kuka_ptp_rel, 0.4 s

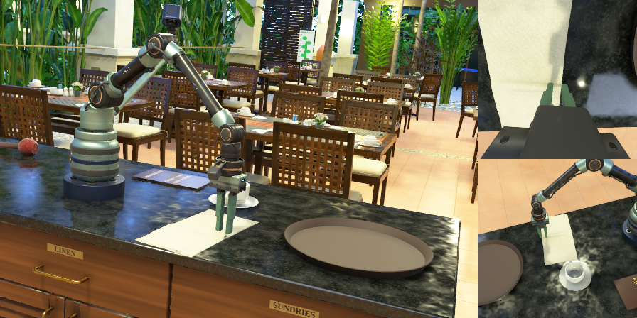R joints 15 49 83 48 -97, 473 -129 28, -1 0 -100, 99 -14 -1, 17. Camera 968 -1354 492, -35 91 -21, 92 37 8

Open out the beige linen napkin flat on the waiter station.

PTP_REL {A1 -0.01, A2 0.47, A3 -0.17, A4 -0.30, A5 0.01}
